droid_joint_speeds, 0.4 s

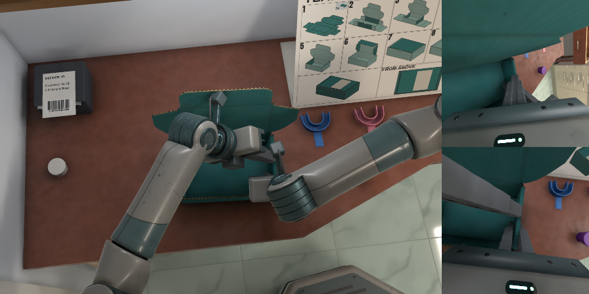R joints 64 -10 -99 89 -138 95 -66, 503 182 20, 39 -8 -92, -21 -98 0, 13. L joints 41 49 -52 104 92 -73 26, 535 185 81, -7 -61 -79, -20 -77 61, 0. Torso joints 834. Base. Camera 254 376 1072, 32 -9 -94, -27 -96 0

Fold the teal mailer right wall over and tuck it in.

[0.00, 0.00, 0.00, -0.02, 0.01, -0.01, -0.02, 0.93, -0.03, -0.03, -0.02, -0.08, -0.02, 0.03, -0.07, 1.00, -0.001, 0.000, 0.000, 0.000]
